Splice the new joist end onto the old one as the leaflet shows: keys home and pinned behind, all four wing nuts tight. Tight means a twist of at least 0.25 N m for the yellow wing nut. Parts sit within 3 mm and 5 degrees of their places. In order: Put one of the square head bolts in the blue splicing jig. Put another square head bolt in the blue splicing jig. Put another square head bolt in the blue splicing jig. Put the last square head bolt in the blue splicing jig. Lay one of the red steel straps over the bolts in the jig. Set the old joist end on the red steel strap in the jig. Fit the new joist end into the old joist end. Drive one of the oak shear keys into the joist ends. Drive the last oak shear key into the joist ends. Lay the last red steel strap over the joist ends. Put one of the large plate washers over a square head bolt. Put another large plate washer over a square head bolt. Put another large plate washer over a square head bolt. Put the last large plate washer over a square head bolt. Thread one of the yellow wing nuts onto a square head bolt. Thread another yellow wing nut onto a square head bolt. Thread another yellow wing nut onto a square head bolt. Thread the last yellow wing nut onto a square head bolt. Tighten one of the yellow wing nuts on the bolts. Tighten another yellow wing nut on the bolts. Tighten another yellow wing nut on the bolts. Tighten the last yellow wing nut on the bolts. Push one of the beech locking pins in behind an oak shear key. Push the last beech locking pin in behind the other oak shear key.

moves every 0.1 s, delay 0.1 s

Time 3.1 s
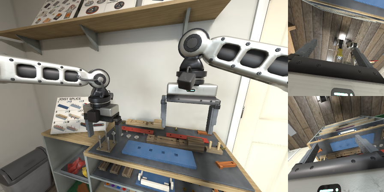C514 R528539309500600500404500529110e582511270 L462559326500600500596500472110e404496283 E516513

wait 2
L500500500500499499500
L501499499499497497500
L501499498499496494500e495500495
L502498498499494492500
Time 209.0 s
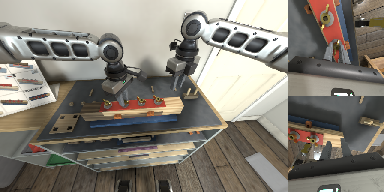C545 R533566328500600500587500549028e594523292 L477576315501600499451500413019e408512295 E500545

hold
hold
hold
L500502500500500499517
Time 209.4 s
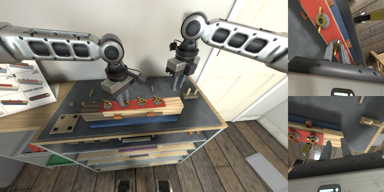C545 R533566328500600500587500549028e594523292 L477576316501600499442500418019e408512295 E500545

hold
hold
hold
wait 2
L500489500500499500500
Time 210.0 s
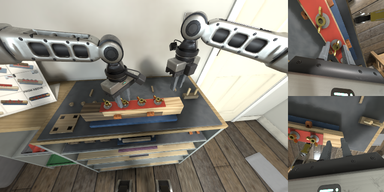C546 R533566328500600500587500549028e594523291 L477577315502600499442501418036e408513295 E500545

L499477500500495500500
L495470500500480501500
R499499500 L492471500499464501500e495481491
R493494498 L490481500499455500500e494485491
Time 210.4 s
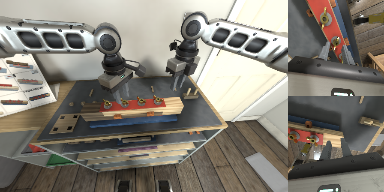C546 R533566328500600500587500549028e594523292 L477569315502600500454500411036e407509293 E500545

R484489496 L489493499499451500500e493490492
R469492493 L489500498499450501500e492492492
R456499490500500500510 L489501498499449501500e493493492
R448503488 L489502498499449501500e492494492
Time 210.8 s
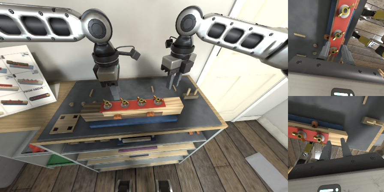C545 R526563326500600500587500549028e589521294 L472564315501600500522499402036e404504289 E500545

R446503488 L489501499500450500500e493493492
R450505487 L489501499500450500500e493493492
R457507487 L489501499500449501500e493494492
R472510490 L489501499500449501500e494494492
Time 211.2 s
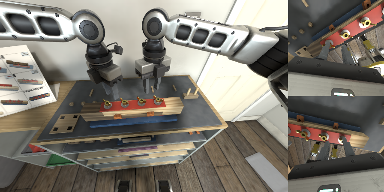C546 R504564321500600500587500549038e572520301 L467564315501600500583499444036e401501286 E500545

R486512494 L489500499500450500500e495494492
R496509497 L489501499500450500500e494494492
L490503499500453500500e495495493
L492508499500466500500e497498496
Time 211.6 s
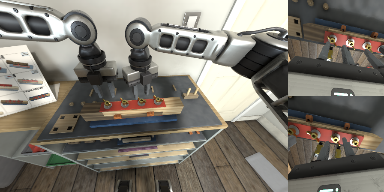C546 R496569318500600500587500549038e566522303 L463565314500600500599500516036e398498282 E500545

L495512499499479500500
L498509500500490500500
hold
hold
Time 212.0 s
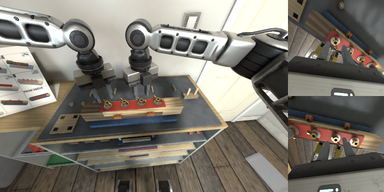C546 R496569318500600500587500549038e566522303 L460569314500600500587500550036e397498281 E500545

hold
hold
R500507499500499500500 L499508500499501500500
R500514497500498499500 L499515499
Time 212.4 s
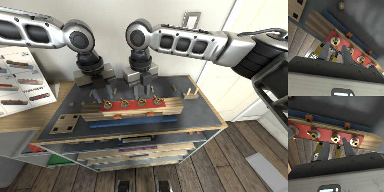C546 R496569318500600500587500550038e566522303 L460569314500600500587500550036e397498282 E500545

R500517497 L500517499
R500514498 L500514500
R501508499 L500508500
L500503500
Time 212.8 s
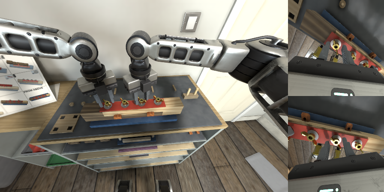C546 R496575317501600500586500551038e566525303 L460575314500600499587500549036e398501283 E500545

hold
hold
R500500501500500500462 L500500500500500500464
hold
hold
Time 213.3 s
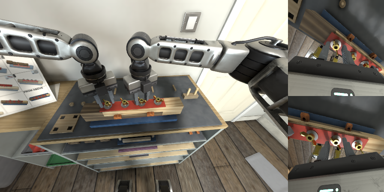C546 R496575317501600500586500551033e566525303 L460576314500600500587500549034e397501283 E500545

hold
hold
hold
R499501499501523500500 L500500500500523500500
R499501499501547500500e501497500 L500500500500547500500e498505501
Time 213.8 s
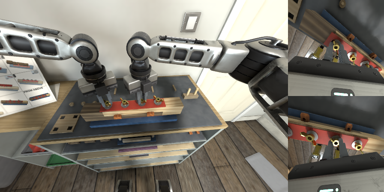C546 R496575317501600500588499548017e566525303 L460576314500600500589500546018e397501283 E500545

R499501499500556501500 L500500500500556500500
R500501500500556501500 L500500500500556500500
R499501499500557501500e501498500 L500500500500556499500e497507500
R499501499500557500500 L500500500500557499500
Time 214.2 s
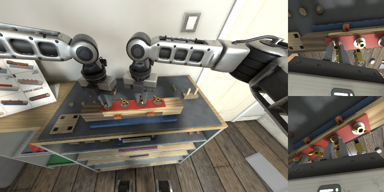C546 R496576317500600500595500469017e566525303 L460576314499600500594500467018e396505284 E500545

R499501499500557500500 L500500500500557500500
R499501499500557500500 L500500500500556500500e499505501
R499501499500557501500 L500500500499556500500
R499502499500556501500e500497500 L500500499499557500500
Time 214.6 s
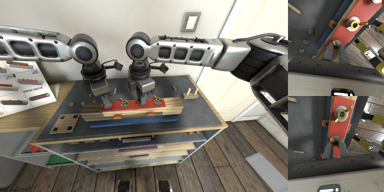C546 R496575317501600500539500408017e566524303 L460576314500600500538500408018e396507284 E500545

R499502499500556500500 L499500499499557499500
R499502499500557500500 L499500499499556499500
R500502499500557500500e501497499 L500500499500556500500e500504500
R500501499500557500500 L500499499500557500500
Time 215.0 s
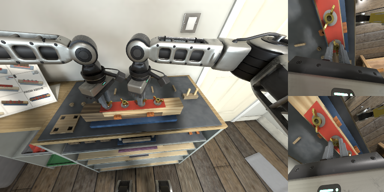C545 R496576317501600500458501409017e566523303 L460576314500600500457500410018e394511284 E500545

R500501499500557500500 L500499499499557500500
R500501499500553500537 L500499500499553500537e500503501
R500501499500534500500 L500499500500534500500
R500501499499510500500 L500500500500509500500
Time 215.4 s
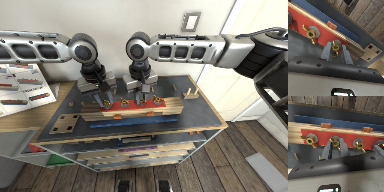C546 R496575316501600501406501465038e566521303 L460575314500600500406500466045e394511285 E500545

R500500500499479500500 L499501500500478500500
R500500501500453500500e501500500 L500500500500453500500
R500500501500441500500 L500500500500442500500
R500500500500440500500 L500500500500440500500e502493499
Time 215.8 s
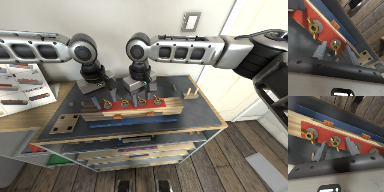C546 R496576316501600500428501431054e566522303 L460576314500600500427500431055e394511284 E500545

R500500500500440500500 L500501500500439500500
R500500500500439500500e500500500 L501500500500439501500
R500500500500439500500 L501499499500440500500
R500500500500440500500 L500500500500440500500e502492499
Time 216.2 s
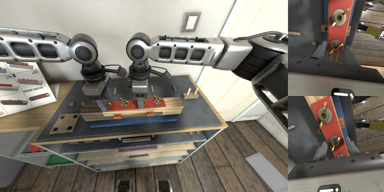C546 R496576316500600500509500400054e566523303 L460576314500600500508500400055e395509284 E500545

R500500500500440500500 L499500500500439500500
R500501500500439500500 L500500500500439500500
R500501500500439500500 L501500500500440500500e503493499
R500500501500440500500 L501500501500440500500
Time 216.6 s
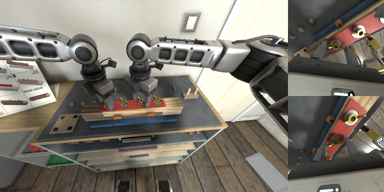C545 R496576316500600500583500445054e566524303 L460576313500600500583500444055e396506284 E500545

R500499501500440500500e499499500 L500500500500440500500e504491499
R500499500500444500460 L500500500500444500460
R500500500500464500460 L500500500500463500460
R500500500500489500460 L500500500500489500460
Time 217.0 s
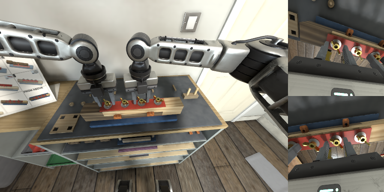C545 R496576316500600500597500524028e566525303 L460576314500600500597500524028e397502284 E500545

R500500500500521500481 L500500500500522500481
R500501500501547500500 L500500500500547499500e498505500
R501501500500559500500e500497500 L500500500500558499500
R501501500500561500500 L500500500500561500500
